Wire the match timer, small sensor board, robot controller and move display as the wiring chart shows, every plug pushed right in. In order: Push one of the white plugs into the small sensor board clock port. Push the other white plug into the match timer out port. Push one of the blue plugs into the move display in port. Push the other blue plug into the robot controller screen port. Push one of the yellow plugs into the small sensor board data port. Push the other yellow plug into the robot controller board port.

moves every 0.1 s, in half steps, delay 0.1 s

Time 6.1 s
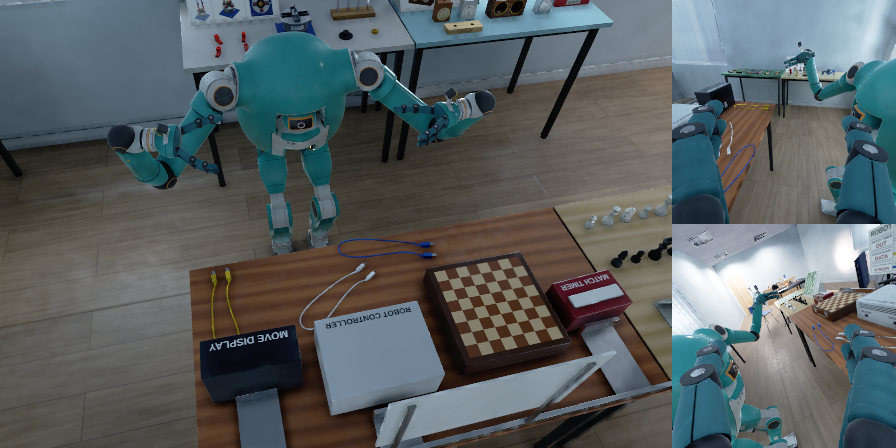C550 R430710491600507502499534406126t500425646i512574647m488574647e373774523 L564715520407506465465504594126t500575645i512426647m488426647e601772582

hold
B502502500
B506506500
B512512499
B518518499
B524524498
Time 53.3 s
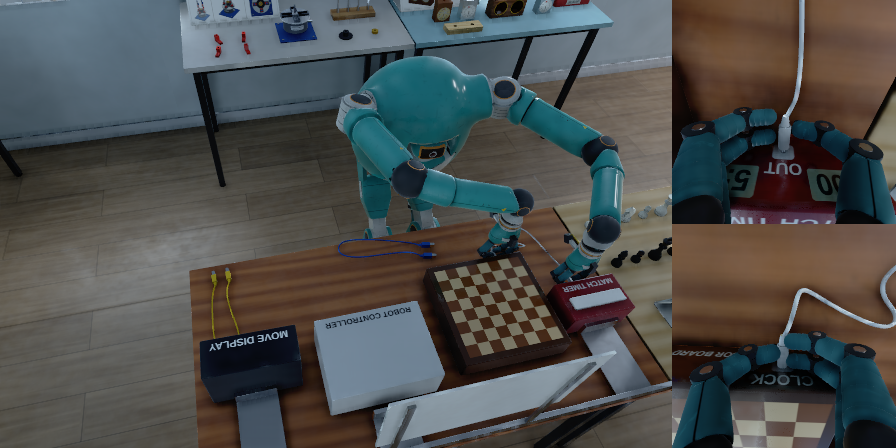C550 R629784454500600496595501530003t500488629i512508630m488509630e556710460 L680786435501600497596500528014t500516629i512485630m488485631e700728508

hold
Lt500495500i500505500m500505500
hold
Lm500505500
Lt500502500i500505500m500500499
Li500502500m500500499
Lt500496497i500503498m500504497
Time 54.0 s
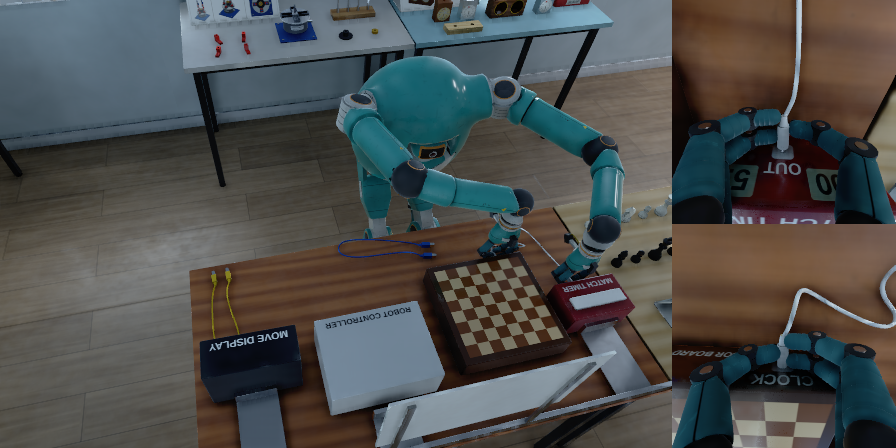C550 R629784454500600496595501530003t500488629i512508630m488509630e556710460 L680786435501600497596500527008t500513630i512489631m488487631e700728508

Lt500490494i500505496m500508496
Lt500487493i500508495m500511495
Li500508495
hold
Lt500489494i500509496m500511495
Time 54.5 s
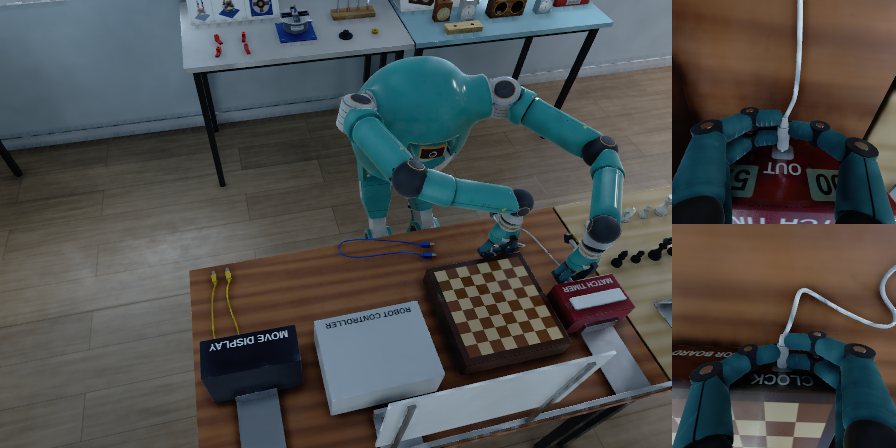C550 R629784454500600496595501530003t500488629i512508630m488509630e556710460 L680786435501600497596500527005t500512628i512491629m488489630e700728508

hold
L502500496
L503502490
L503502486
L505500482
L507500478
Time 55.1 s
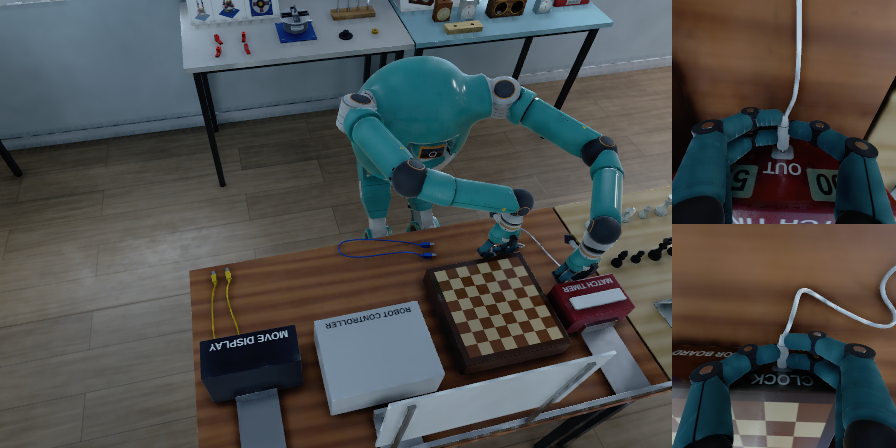C550 R629784454500600496595501530004t500488629i512508630m488509630e556710460 L680786435501600498596500527005t500512628i512491630m488489630e700728507

L507500478
L505498480
hold
L503496486
L501496492
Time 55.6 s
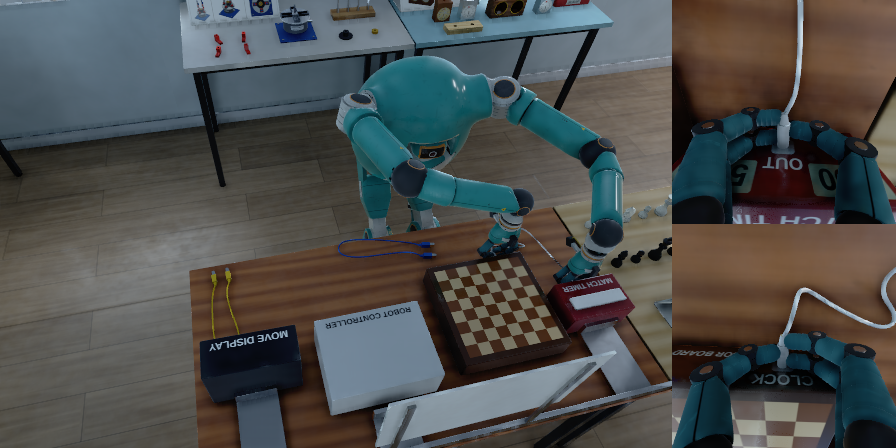C550 R629784454500600496595501530003t500488629i512508630m488509630e556710460 L681786433501600497596500527004t500511628i512491630m488489630e698729506

L500496496
L500498500
L498498502
hold
hold
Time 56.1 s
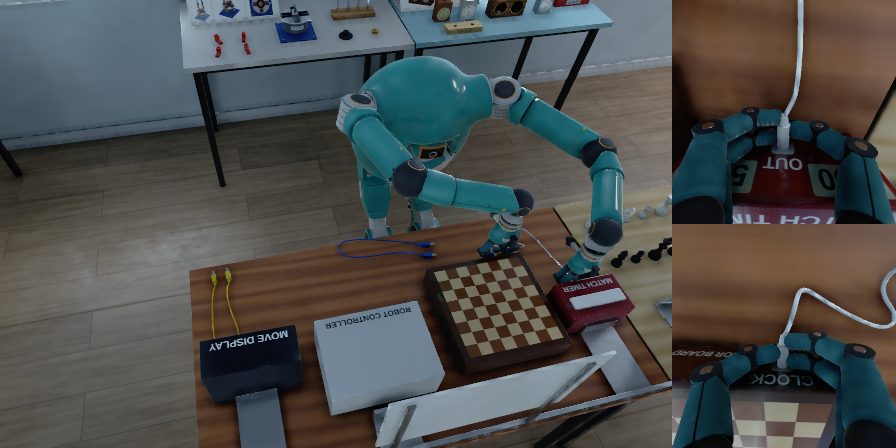C550 R629784454500600497595501530003t500488629i512508630m488509630e556710460 L681786433501600497596500527004t500511628i512491630m488489631e699728506

L500498500
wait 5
Lt500492495i500507496m500509495
Lt500497499i500503499m500503499
Lt500501500i500499500m500499500
Lt500502500i500498500m500498500
Lt500503499i500497499m500497499
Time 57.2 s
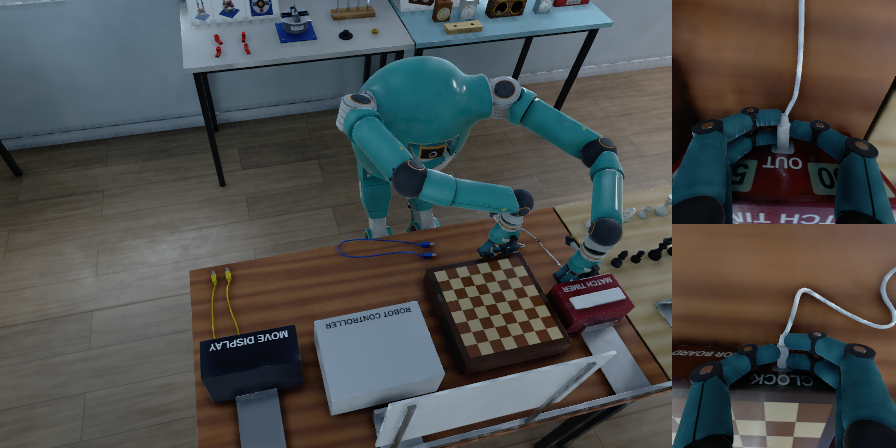C550 R629784454500600496595501530003t500488629i512508630m488509630e556710460 L681786433501600497596500527006t500512629i512491631m488488631e699728507

Lt500503499i500497499m500497499
hold
Lt500501500i500498500m500498500
hold
L498502502
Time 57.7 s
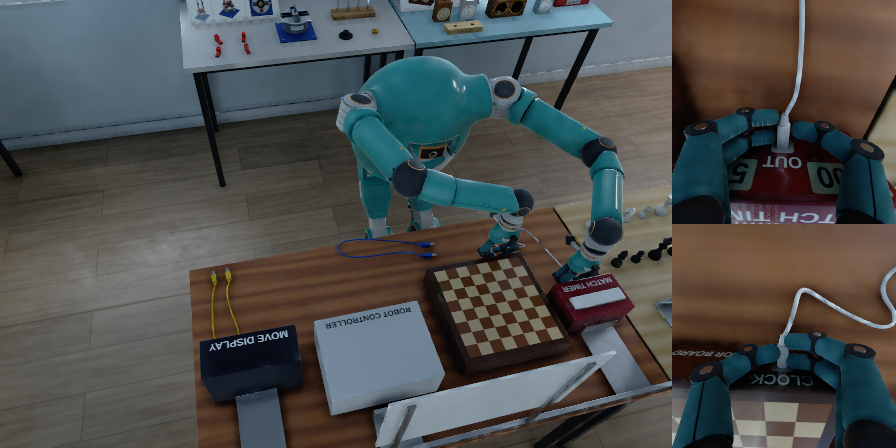C550 R629784454500600496595501530003t500488629i512508630m488509630e556710460 L681786433501600497596500527013t500516628i512487630m488485631e699728507

L496502506t500499500m500499500
Li500498500
Lt500500501
Lt500501501i500499501m500501500
hold
Lt500496501i500503501m500504500
Li500505500m500505500
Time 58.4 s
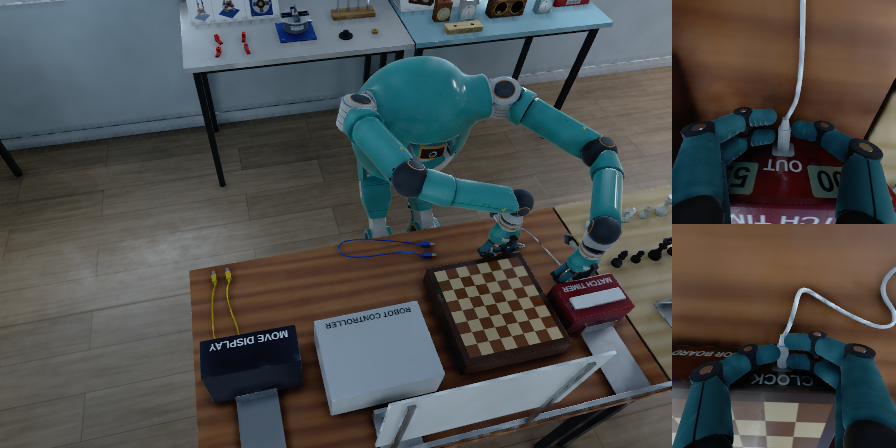C550 R629784454500600496595501530003t500488629i512508630m488509630e556710460 L680786434501600497596500528014t500516629i512485631m488484631e700728507

Li500505500m500505500
L500500500t500501500i500505500m500505500
Li500505500m500500499
Li500505499
Lt500497498i500502498m500503498
